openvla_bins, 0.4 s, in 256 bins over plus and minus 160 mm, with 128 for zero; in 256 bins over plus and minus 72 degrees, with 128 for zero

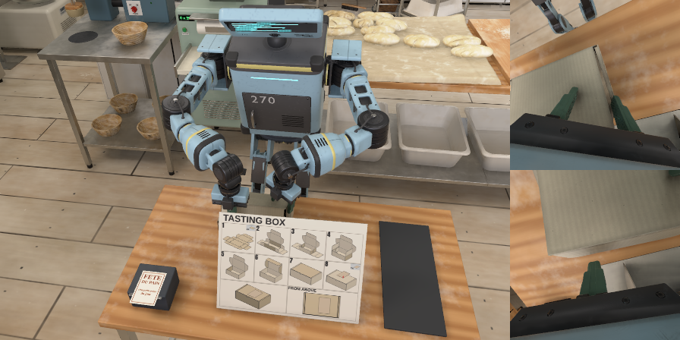R -73 155 1426, 4 77 64, 98 10 -17, 0. L 91 113 1466, 1 61 80, 72 54 -42, 61. Base. Camera 1164, -4 -76 -64

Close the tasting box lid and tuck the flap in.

130 124 149 129 129 127 0 128 128 128 128 128 128 141 128 128 128
